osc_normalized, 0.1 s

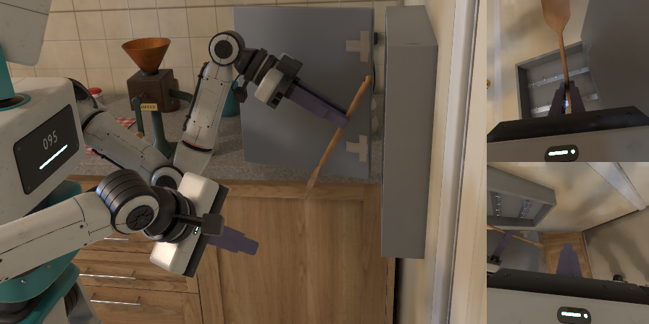R 529 -136 195, 38 66 -65, -32 -56 -76, 0. L 654 191 279, 85 -5 -53, 13 99 11, 11. Camera 716 -878 689, -22 88 -42, 98 21 -7

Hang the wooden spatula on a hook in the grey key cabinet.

[0.000, 0.000, 0.000, 0.000, 0.000, 0.000, 1.00, 0.013, 0.006, 0.029, -0.012, 0.002, 0.019, 0.98]
